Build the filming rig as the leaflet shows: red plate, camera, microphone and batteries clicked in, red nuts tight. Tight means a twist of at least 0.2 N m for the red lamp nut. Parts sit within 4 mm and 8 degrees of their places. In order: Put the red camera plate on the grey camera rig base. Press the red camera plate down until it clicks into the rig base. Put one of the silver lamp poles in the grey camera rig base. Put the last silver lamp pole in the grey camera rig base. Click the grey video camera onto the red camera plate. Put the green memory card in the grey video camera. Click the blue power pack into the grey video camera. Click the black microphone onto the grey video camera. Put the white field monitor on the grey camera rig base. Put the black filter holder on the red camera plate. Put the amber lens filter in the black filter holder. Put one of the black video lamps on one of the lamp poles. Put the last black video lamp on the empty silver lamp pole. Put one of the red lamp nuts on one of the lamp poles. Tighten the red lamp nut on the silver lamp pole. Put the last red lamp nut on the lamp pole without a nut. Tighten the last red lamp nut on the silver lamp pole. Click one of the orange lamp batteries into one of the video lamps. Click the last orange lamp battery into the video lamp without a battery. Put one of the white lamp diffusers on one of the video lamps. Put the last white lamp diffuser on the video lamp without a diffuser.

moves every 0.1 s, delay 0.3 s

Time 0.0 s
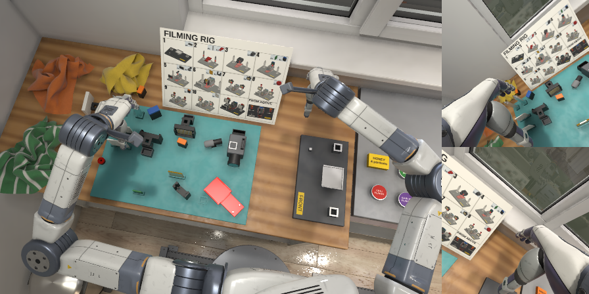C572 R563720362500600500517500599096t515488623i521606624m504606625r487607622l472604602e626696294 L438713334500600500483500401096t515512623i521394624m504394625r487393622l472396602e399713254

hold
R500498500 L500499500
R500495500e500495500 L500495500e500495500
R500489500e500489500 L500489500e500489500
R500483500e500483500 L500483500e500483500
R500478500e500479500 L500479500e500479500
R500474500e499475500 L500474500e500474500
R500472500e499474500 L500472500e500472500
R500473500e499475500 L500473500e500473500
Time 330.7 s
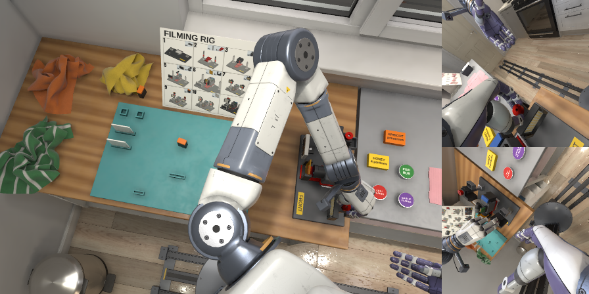C572 R616719249405496532504597524096t515488623i521606624m504606625r487607622l472604602e650683146 L593747286500600500418500557016t515471624i525440626m506439625r490457556l478459551e531641342

hold
hold
L501499500500499500500t501490497i498505498m500504498
L501499500500497500500t501500500i500501500m500501500
L501500499500493500500t500502500i500498500m500498500
L500500499500486500500t500504500i500496500m500496500
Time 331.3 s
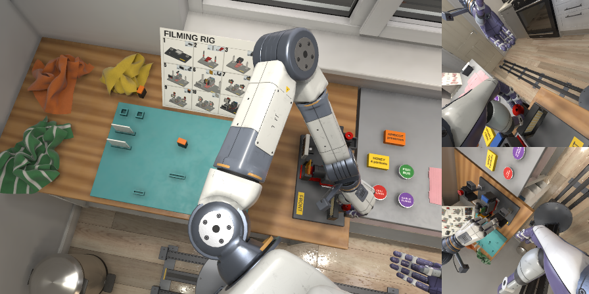C572 R616719249405496532504597524096t515488623i521606624m504606625r487607622l472604602e650683146 L592747287500600500418500557016t515471624i525440626m506439625r490457556l478459551e531641342

L499500499500471500500t500509500i501487500m500489500r500501502l500501502
L499500501500456500500i499488500m500490500r500502505l501503503
L499500501500447500500t500503500i499493499r500501504l500502505e479563501
L500499501501444500500t500499500m500498500r500503504
L502499499501444500500r500502504l500500502e521546485
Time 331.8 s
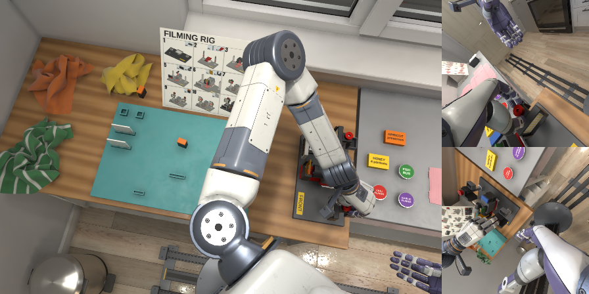C572 R616719249405496532504597524096t515488623i521606624m504606625r487607622l472604602e650683146 L593747286499600500405500532032t515478624i525431626m507431625r490457557l478459552e521657346

L502500499501444500500l501500502e531542480
L502500499501444499500r500500502
L501500500501444500500r500500502l501500502e536539471
L499501499501445500500
L500501499501444501500r500500502l500500502e538524469
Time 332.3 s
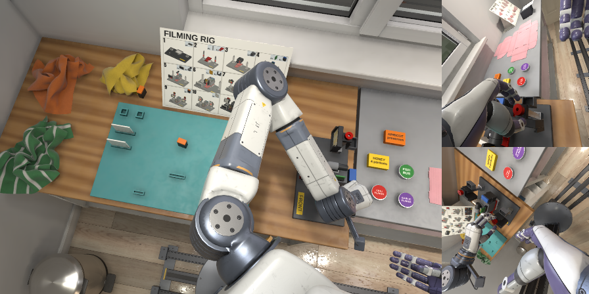C572 R616719249405496532504597524096t515488623i521606624m504606625r487607622l472604602e650683146 L593747287499600499412499452037t515479624i524428625m507427625r490460563l478461557e525676341

L500502498500444501500e545499475
L502500499501448501500e548476482
L501500500501465501500e534476489
L501499500501484501500
hold
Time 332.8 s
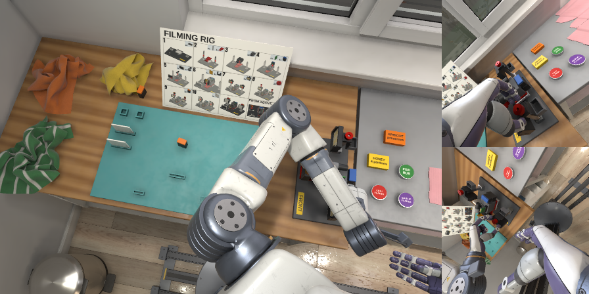C572 R616719249405496532504597524096t515488623i521606624m504606625r487607622l472604602e650683146 L592747287500600499485499401037t515479624i524428625m507427625r490460566l479461559e541689329

hold
hold
hold
hold
L501501500
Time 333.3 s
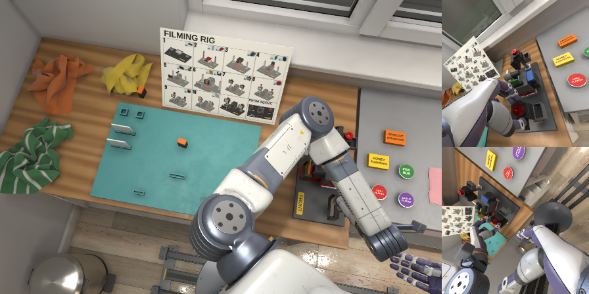C572 R616719249405496532504597524096t515488623i521606624m504606625r487607622l472604602e650683146 L593747287500600500517500401037t515479624i524428625m507427625r490460566l479461560e550683326

L500501500
hold
hold
hold
hold
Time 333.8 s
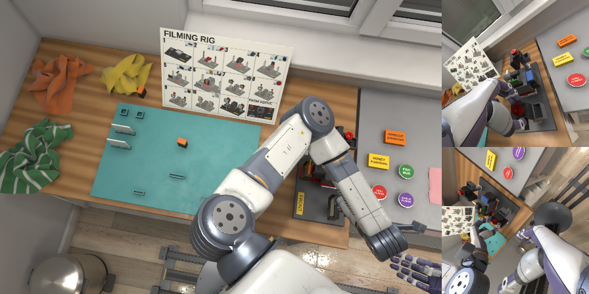C572 R616719249405496532504597524096t515488623i521606624m504606625r487607622l472604602e650683146 L593747287500600500517500401037t515479624i524428625m507427625r490460566l479461560e550683326

L500501500t500495500i500504500m500505500
L499501500500501500500
L499501500500502500500t500495500m500505500
L499500500500503500500t500496500i500504500m500505500
L500500500500505500500t500496500m500505500
L500500500500510500500t500496500i500504500m500505500
